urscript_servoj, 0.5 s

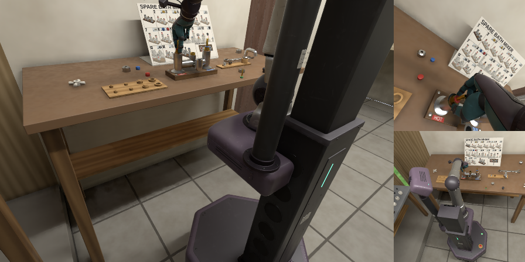R joints -5 3 4 105 -19 38 30, 521 50 959, 0 0 -100, 99 -16 0, 10, tips 16 29 124, 15 63 125, 7 45 70, -10 41 62, -22 41 56. Torso joints 511. Base. Camera -298 524 1151, 69 -50 -53, -56 -83 5
servoj([-0.0932, 0.0493, 0.0633, 1.8357, -0.3236, 0.6620, 0.5154])
rq_move(228)
set_thumb([0.016, 0.029, 0.124])
set_index([0.015, 0.063, 0.125])
set_middle([0.007, 0.045, 0.070])
set_ring([-0.010, 0.041, 0.062])
set_little([-0.022, 0.041, 0.056])
set_torso([0.511])
set_base([0.000, 0.000, 0.0000])

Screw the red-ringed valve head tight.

rq_move(255)
set_thumb([0.004, 0.037, 0.123])
set_index([0.028, 0.055, 0.124])
set_base([0.000, 0.000, -0.0001])
